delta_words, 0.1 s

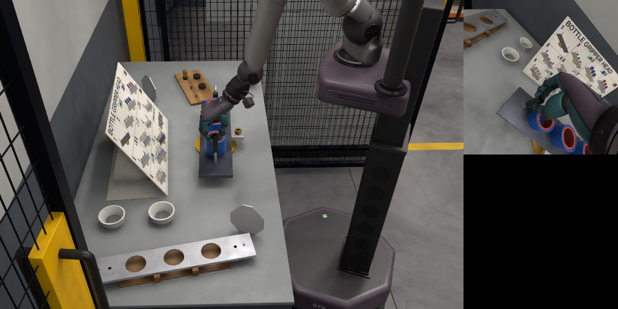R -51 866 1142, 0 100 -1, -98 0 -20, 11, tips 15 33 124, 23 60 125, 7 57 126, -10 43 56, -22 42 51. Base. Camera 1033, 0 63 77, 100 0 0

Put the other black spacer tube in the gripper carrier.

R down 7 tipaway 0 close 11t500513496i500494498m499494497r500499500l500500500 B500500500
